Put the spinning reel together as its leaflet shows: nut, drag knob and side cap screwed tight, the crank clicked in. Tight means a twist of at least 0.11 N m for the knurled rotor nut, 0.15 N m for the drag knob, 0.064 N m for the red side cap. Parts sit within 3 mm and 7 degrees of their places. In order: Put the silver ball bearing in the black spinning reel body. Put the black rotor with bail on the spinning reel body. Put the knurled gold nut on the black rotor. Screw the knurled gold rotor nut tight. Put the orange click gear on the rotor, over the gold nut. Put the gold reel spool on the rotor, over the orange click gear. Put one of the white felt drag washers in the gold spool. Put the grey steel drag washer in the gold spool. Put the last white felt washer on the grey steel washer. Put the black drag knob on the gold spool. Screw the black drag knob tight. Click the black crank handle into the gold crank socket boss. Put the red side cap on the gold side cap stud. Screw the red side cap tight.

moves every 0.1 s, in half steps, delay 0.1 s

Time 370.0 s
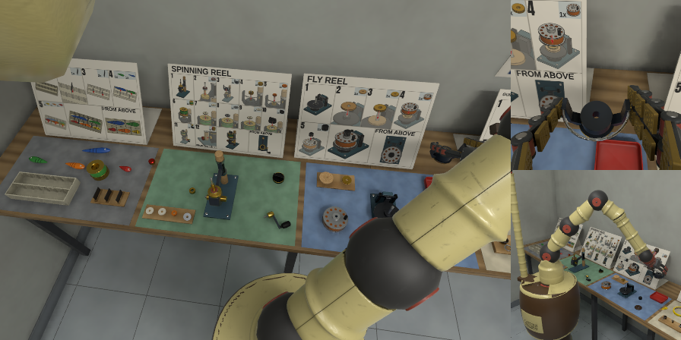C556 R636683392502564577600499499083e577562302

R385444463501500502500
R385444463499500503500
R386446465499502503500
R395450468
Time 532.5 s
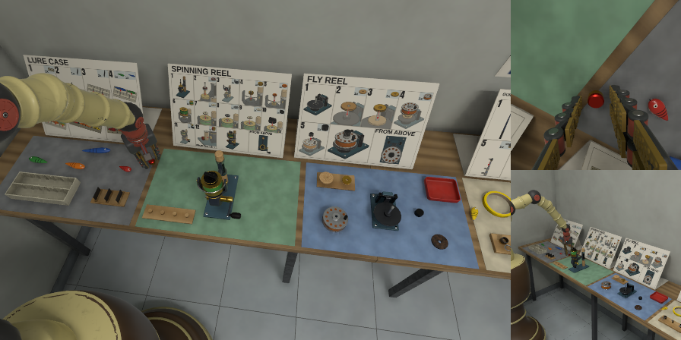C556 R397725411489598517416500446037e394578329

hold
hold
R499498498500500500475
hold
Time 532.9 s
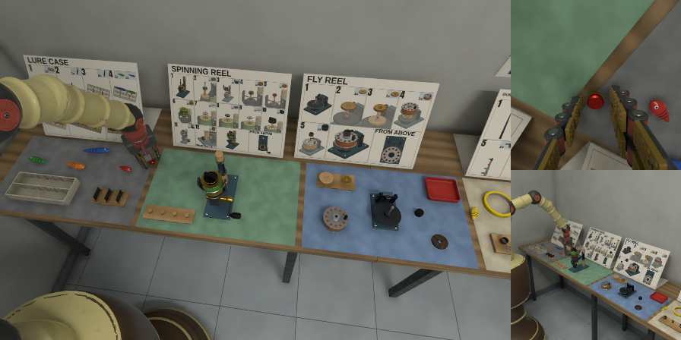C556 R397726411489598518416500446037e394579329

R499496498
hold
hold
hold
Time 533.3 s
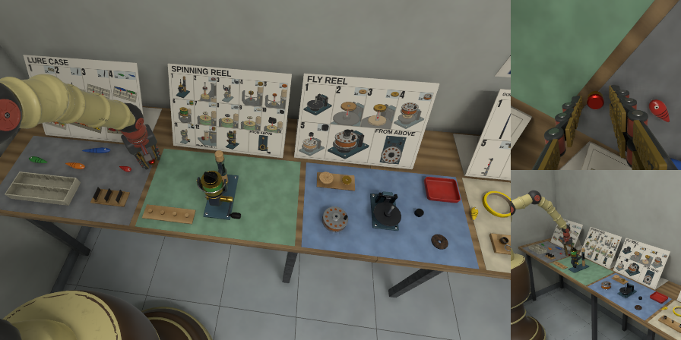C556 R397726411489598517416500446034e394579329

hold
hold
hold
hold
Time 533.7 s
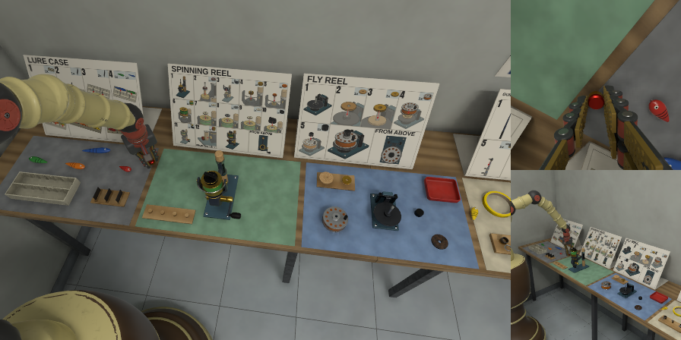C556 R397726411489598517416500446021e394579329

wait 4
R499488498
R501478497499500498500
R504460494493498492500
R507448489487494485500
